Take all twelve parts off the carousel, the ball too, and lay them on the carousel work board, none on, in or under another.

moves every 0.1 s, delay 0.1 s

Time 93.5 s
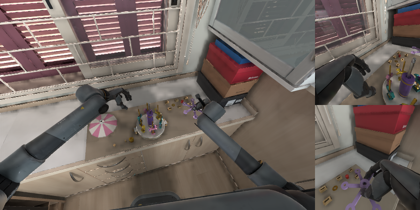C551 R557657369458583537576509564013t517525624i525564625m506545563r486543557e591613251 L459633363540591497482505402037t517481624i526428625m506427625r487460567e392594261

R504543499500504500500 L526495508500518504500t500495499i499506499
R501537499500503500500 L526496508500517504500m500501499
R500527500 L525497508501518504500t500496499i500505499m500502499r500500499
R499517500t503511498i499490497e496501502 L524498508501518504500t500499500i500501500m500501500r500499500
R500508499t501504499i500497499e500499502 L523499507500517504500m500501500r500499500
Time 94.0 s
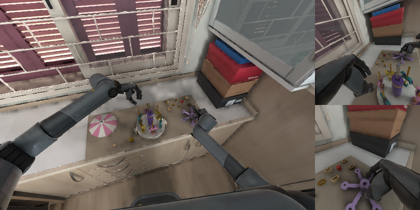C551 R557674369460583539579509561013t517525624i525564625m506545563r486543557e585616251 L472632367530594486450503414022t517473623i525435624m506434624r487460566e399589276

Rt500499500i500501500 L522499507500515504500t500495499i500502499m500503499r500500499
Ri500501500 L518500505500512503500t500499500i500499500m500499500r500501500
Rt500498500i500501500 L512501503501509502500
Rt500498500i500502500 L505501502m500498501r500500501
Rt500494500i501506500m500500502r500499502 L501500500500501500500
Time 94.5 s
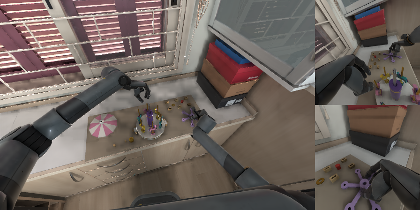C551 R557675369460583539579509561017t517523624i525567625m506545563r486543557e584616251 L480632370522596481433501426021t517472623i525434624m506434624r487460566e407586284

Rt500490500i501511500m500499505r500499505
Rt500493500i501510500m500498507r500499505
R500500500m500499508r500499505
Rm500500506r500499505 Lt500501500
R500499500r500499504 L500501500
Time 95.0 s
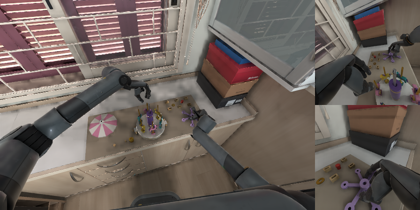C551 R557675369460583539579509561030t517515624i526578625m506543573r487541563e584616251 L480632369522596481433501426022t517472623i525434624m506433625r487460567e407586285

R502492498m500500502r500499503 L500506499
R504484496500499500500 L501512498
R504474493500495499500m500500501 L502514497
R502467491500492497500 L503513497
R495467486500490496500 L503513497
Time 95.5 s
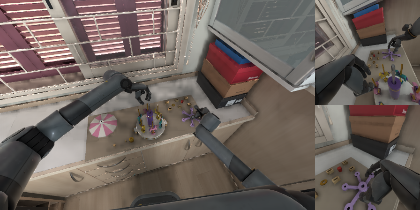C551 R559667366459583537576508564030t517514624i526578625m506544575r487540566e588614248 L481637369522596481433500426022t517473623i525434624m506434625r487460567e408588284

R488470483500489496500e521487492 L503513497t500498500i500502500m500503500
R487478485500491497500 L502510497t500496500i500504500m500505500
R490485490500493498500 L502507498
R495493495500496499500 L502504499t500499500i500499500m500501500
R498498499 L501502500t500498500i500501500m500501500r500500498
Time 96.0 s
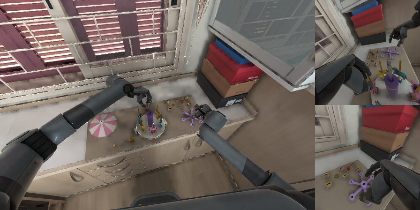C551 R554654359459586531565504576030t517514624i526578625m506544575r487540566e597609244 L482642368522596481433501426015t517469623i525438624m506438625r487460567e409590283

Lt500501500i500499500r500500499
Lt500498500i500502500m500502499r500500499
Lt500499500m500502500r500500501
Lt500496500i500504500m500505500
Lt500496500i500504500
Li500504500m500505500
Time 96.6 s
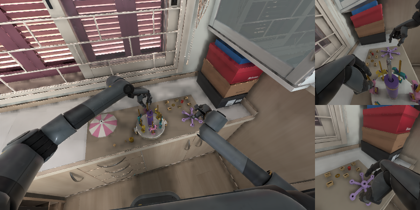C551 R554654359459586531565504576030t517514624i526578625m506544575r487540566e598609244 L482643368522596481433501426008t517466623i525440624m506442625r487460566e409590283

Lt500496500i500504500m500505500
Li500504500m500505500
Lt500496500i500505500m500504500
L500499500t500496500i500505500
L500497500t500498500
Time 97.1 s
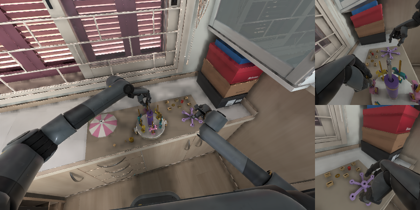C551 R554654359459586531565504576030t517514624i526578625m506544575r487540566e598609244 L482642368522596481433501426000t517462624i524446625m506448625r487460567e409590283

L500494500t500498499i500501499m500502499r500500499
L500491500r500500498
L500489500t500496499i500502499m500503499r500500497
L500486500
L500485500
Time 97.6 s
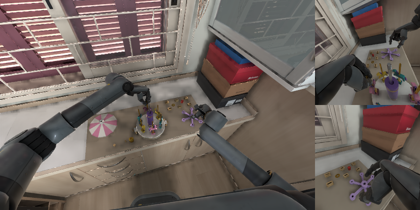C551 R554654359459586531565504576030t517514624i526578625m506544575r487540566e598609244 L482638368522596481433501426000t517461623i524446625m506450624r487460564e408589283

L500490500
L500496501r500499499
hold
L500500500
Lr500500499
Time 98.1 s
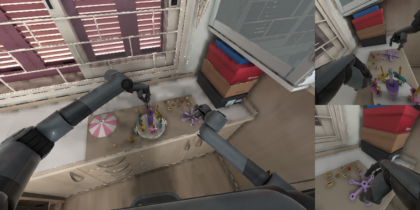C551 R554654359459586531565504576030t517514624i526578625m506544575r487540566e598609244 L482635368522596481433501426000t517460623i524447625m506451624r487459563e407588284

Rt500497500i500504501m500500504
Rt500489501i501513501m500506522
Rt500480500i502521500m500524541
Rt500477498i502520498m500555543
Rt500483497i502515497m500556527
